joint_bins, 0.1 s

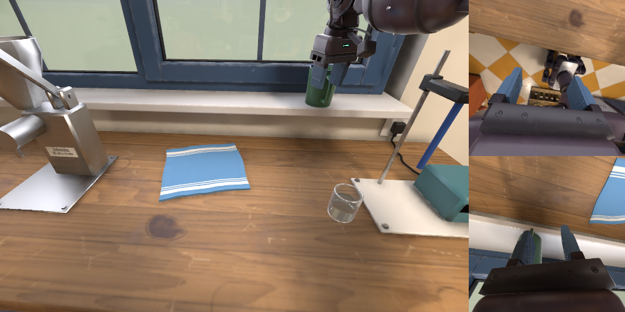R joints 129 48 -104 55 -61 85 4, 831 -187 1134, 6 1 -100, -41 91 -1, 47. L joints 148 104 -85 128 -53 106 -119, 434 309 1259, 7 1 -100, 4 -100 -1, 80. Torso joints 161. Head 4 34. Camera 261 6 1281, 82 6 -57, 7 -100 0

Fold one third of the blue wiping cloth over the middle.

126 126 131 130 127 131 108 124 122 126 126 131 119 120 131 210 128 128 128
